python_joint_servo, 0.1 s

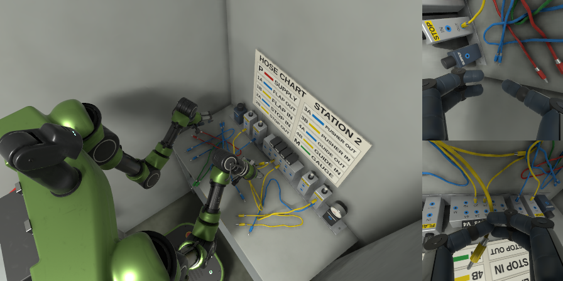R joints -34 12 115 -42 -105 -76, 552 3 223, 49 27 -83, -26 95 15, 0, tips 0 -7 129, 12 1 129, -12 4 130. L joints 19 5 114 -13 -113 -40, 541 373 150, 64 0 -77, -72 34 -60, 23, tips 0 21 130, 12 -20 130, -12 -20 131. Torso joints 681. Base. Camera 212 -380 1277, 22 48 -85, 83 -54 -10
right.servo_j([-0.594, 0.210, 2.003, -0.728, -1.831, -1.322])
right.gripper.move(0.000)
right.move_thumb(0.000, -0.007, 0.129)
right.move_index(0.012, 0.001, 0.129)
right.move_middle(-0.012, 0.004, 0.130)
left.servo_j([0.331, 0.087, 1.989, -0.221, -1.964, -0.696])
left.gripper.move(0.023)
left.move_thumb(0.000, 0.021, 0.130)
left.move_index(0.012, -0.020, 0.130)
left.move_middle(-0.012, -0.020, 0.131)
torso.move(0.681)
base.move(0.000, 0.000, 0.000)

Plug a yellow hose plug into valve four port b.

right.servo_j([-0.494, 0.216, 1.888, -0.581, -1.769, -1.344])
right.move_thumb(0.000, -0.001, 0.124)
right.move_index(0.012, -0.002, 0.127)
right.move_middle(-0.012, -0.002, 0.127)
left.move_thumb(0.000, 0.020, 0.129)
left.move_index(0.012, -0.019, 0.130)
left.move_middle(-0.012, -0.019, 0.131)
